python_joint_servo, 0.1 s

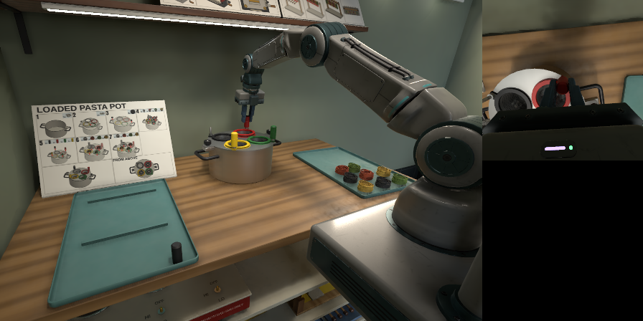R joints -7 57 -10 49 8 63 0, 792 40 1067, 21 -1 -98, -1 -100 0, 21. Torso joints 616. Base. Camera -141 531 1308, 83 -42 -38, -44 -90 2
arm.servo_j([-0.128, 0.995, -0.168, 0.851, 0.140, 1.093, 0.007])
arm.gripper.move(0.021)
torso.move(0.616)
base.move(0.000, 0.000, 0.000)

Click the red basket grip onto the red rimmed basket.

arm.servo_j([-0.119, 0.998, -0.158, 0.848, 0.143, 1.098, -0.014])
arm.gripper.move(0.000)
